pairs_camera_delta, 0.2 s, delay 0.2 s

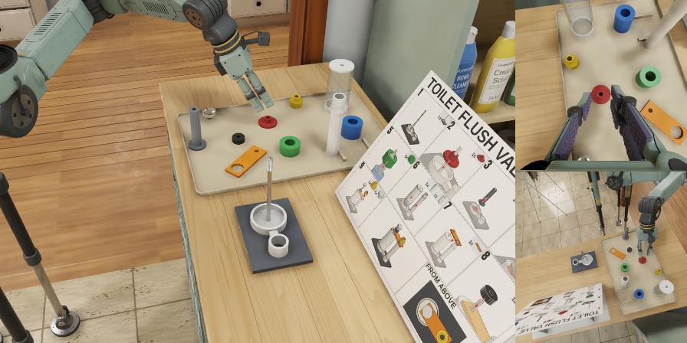R 8 -171 1135, 46 64 62, 8 66 -74, 32. Base. Camera 1565, 1 -75 -66

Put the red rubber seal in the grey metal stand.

position x=+11 y=+27 z=+25 | base forward=+0 left=+0 turn_left=+0.0
